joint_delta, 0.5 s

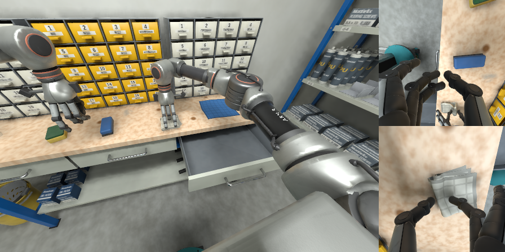R joints 94 16 -91 51 -87 93 42, 685 -114 892, 0 0 -100, -99 11 0, 27, tips 0 -23 145, 23 99 132, 0 22 146, -23 100 131. L joints 122 31 -121 71 -60 87 25, 621 224 1012, 0 1 -100, 99 -11 0, 7, tips 0 13 145, 23 -51 147, 0 -11 147, -23 2 139. Torso joints 566. Base. Camera 129 -29 1303, 70 -26 -66, -35 -94 0

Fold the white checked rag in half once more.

R520491506479507521489502t500498500i500504496m500501500r500502499 L500500500499500500500501t500499499i500500500m500500500r500499500 B500500500
